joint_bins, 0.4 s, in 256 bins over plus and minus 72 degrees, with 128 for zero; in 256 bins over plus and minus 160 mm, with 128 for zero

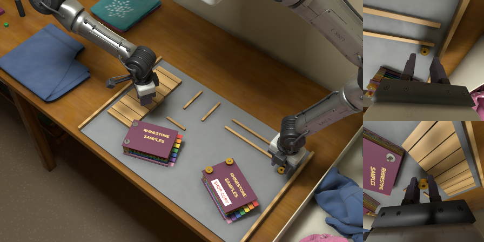R joints 27 24 -112 100 17 -69 -47, 121 -75 924, 0 0 -100, -47 -88 0, 22. L joints -31 54 -49 91 7 -31 61, 9 396 881, 0 -1 -100, -1 100 -1, 34. Torso joints 705. Base. Camera 799 666 2185, -44 -38 -81, -65 76 0

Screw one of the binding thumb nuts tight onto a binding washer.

136 121 134 117 142 132 117 1 128 128 128 128 128 128 128 93 128 128 128 128
